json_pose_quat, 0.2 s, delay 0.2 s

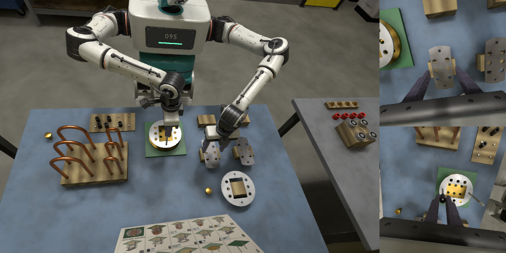R 488 -19 179, 0 0 -100, -100 -4 0, 18. L 530 185 81, 1 -1 -100, -4 100 -1, 73. Base. Camera 898 -77 872, -52 18 -84, 11 98 15
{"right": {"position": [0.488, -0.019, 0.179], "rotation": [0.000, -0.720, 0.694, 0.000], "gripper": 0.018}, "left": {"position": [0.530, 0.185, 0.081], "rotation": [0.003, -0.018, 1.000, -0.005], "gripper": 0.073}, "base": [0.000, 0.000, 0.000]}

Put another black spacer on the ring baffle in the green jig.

{"right": {"position": [0.488, -0.019, 0.101], "rotation": [0.001, -0.720, 0.694, 0.000], "gripper": 0.009}}
